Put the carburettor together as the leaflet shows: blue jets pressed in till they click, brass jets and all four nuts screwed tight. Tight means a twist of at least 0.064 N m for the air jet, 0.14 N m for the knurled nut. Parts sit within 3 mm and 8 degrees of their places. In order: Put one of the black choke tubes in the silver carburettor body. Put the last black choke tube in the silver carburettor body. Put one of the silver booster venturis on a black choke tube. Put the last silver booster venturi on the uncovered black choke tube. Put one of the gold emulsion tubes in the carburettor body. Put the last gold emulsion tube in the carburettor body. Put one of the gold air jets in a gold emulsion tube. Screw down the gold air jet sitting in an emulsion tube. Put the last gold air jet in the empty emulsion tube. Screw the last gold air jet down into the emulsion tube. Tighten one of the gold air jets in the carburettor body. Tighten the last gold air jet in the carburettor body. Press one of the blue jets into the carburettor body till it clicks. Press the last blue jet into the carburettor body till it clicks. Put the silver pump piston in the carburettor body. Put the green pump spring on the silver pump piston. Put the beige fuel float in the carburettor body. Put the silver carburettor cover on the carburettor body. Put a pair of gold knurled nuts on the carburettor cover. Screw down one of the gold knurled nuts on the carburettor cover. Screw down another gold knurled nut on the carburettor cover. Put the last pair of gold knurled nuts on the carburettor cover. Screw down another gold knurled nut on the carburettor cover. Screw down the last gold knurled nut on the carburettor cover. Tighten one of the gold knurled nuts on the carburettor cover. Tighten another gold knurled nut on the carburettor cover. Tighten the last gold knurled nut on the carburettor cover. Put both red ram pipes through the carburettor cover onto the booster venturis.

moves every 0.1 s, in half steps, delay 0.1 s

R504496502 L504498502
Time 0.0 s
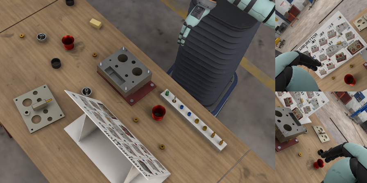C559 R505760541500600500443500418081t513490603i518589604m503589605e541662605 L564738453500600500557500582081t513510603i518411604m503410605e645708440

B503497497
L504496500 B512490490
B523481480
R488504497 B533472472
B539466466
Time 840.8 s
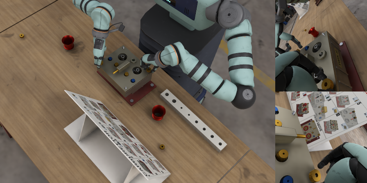C559 R485803463500600500479500402020t512516604i513562605m505536562e458786546 L535802456500600500592500461010t513478604i513449605m506462557e618773411

Lt498488498i502512498
Li502512497
Lt498488497
Li503512496
Lt498487497
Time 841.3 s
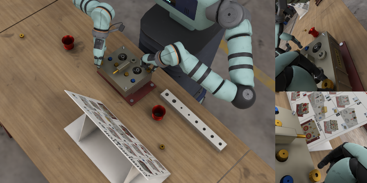C559 R485803463500600500479500402020t512516604i513562605m505536562e458786546 L535802456500600500592500461008t511477604i514451606m505462557e618773411

Lt498486497i504512496
Lt498485498i502513496
Li501513496
Li499513496
Lt497497499i503502499
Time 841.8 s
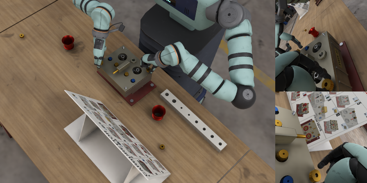C559 R485803463500600500479500402020t512516604i513562605m505536562e458786546 L535802456500600500592500461003t505474605i522454606m505462557e618773411

Lt496500500i504499500
Lt495501500i504498500
Lt499503500i501496500
Lt505506500i495494500
Lt511507500i489493500
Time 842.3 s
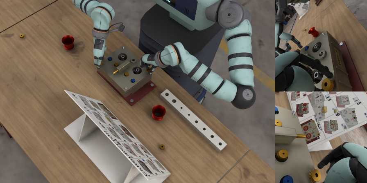C559 R485803463500600500479500402020t512516604i513562605m505536562e458786546 L535803456500600500592500461007t502476605i524450606m505462557e618773411

Lt513506500i488495500
Lt509501499i492500499
Lt505493499i497507499
Lt502487498i501513498
Lt501486497i502514497
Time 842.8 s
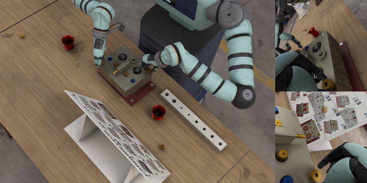C559 R485803463500600500479500402020t512516604i513562605m505536562e458786546 L535802456500600500592500461009t514478604i513450606m505462557e618773411

Lt498488497
hold
Lt497488497i502512496
Lt497487497i503512496
Lt497486497
Li503513496
Lt499485498i502513496
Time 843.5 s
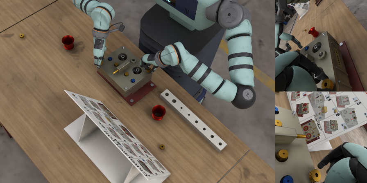C559 R485803463500600500479500402020t512516604i513562605m505536562e458786546 L535802456500600500592500461007t509476605i517451606m505462557e618773411

Li501513496
Li499513496
Lt496498499i504501499
Lt494501499i504498499
Lt496503500i503497500
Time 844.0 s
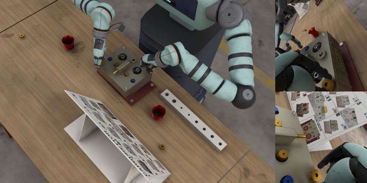C559 R485803463500600500479500402020t512516604i513562605m505536562e458786546 L535802456500600500592500461003t503473605i524454606m505462557e618773411

Lt502505500i498494500
Lt509507500i492493500
L502498502t513506500i488495500
Lt511503500i490498500
Lt507496499i495504499
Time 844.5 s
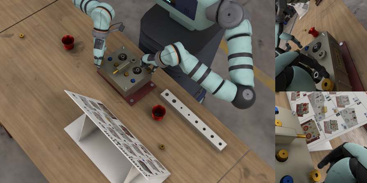C559 R485803463500600500479500402020t512516604i513562605m505536562e458786546 L535803456500600500592500461013t510480605i516446606m505462557e618773411

Lt503489498i500511498
Lt501486497i502514497
Lt498488498i502512497
hold
Lt498488497i502512496
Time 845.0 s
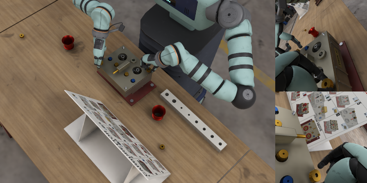C559 R485803463500600500479500402020t512516604i513562605m505536562e458786546 L535803456500600500592500461008t513477605i514450606m505462557e618773411

L500498502t497488497
Lt497487497i503513496
Lt498486497
Lt498485497i502513496
Li501513496
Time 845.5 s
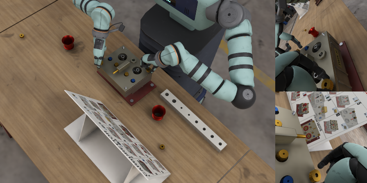C559 R485803463500600500479500402020t512516604i513562605m505536562e458786546 L535803456500600500592500461006t507476605i519452606m505462557e618773411

hold
Lt496497500i503502500
Lt495500500i504498500
Lt496502500
Lt500504500i500496500
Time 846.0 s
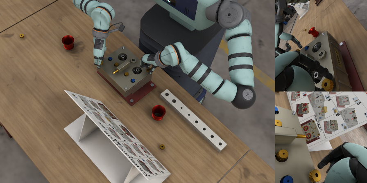C559 R485803463500600500479500402020t512516604i513562605m505536562e458786546 L535803456500600500592500461003t500474604i525453606m505462557e618773411

Lt506507500i494494500
Lt512507500i489493500
Lt513505500i489495500
Lt509499499i493501499
Lt504492498i498508498
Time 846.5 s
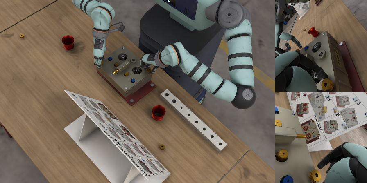C559 R485803463500600500479500402020t512516604i513562605m505536562e458786546 L535803456500600500592500461014t513480604i514446606m505462557e618773411

Lt501487498i501514497
Lt498487498i502513497
hold
Lt498488497
Lt498488497i502512496
Lt498487497i503512496
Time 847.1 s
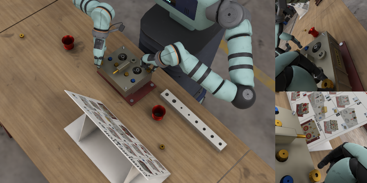C559 R485803463500600500479500402020t512516604i513562605m505536562e458786546 L535803456500600500592500461008t512477605i514451606m505462557e618773411

Lt497486497
Lt498485497i503513496
hold
Lt500485498i500513496
Lt496497500i502502500
